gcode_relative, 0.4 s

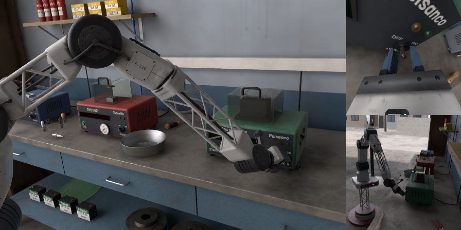R 1004 91 914, 86 36 -35, 50 -50 70, 32. Camera 400 -825 1466, 20 93 -32, 97 -24 -7

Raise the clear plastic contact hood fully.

G91 G1 X-4.8 Y-1.4 Z3.0
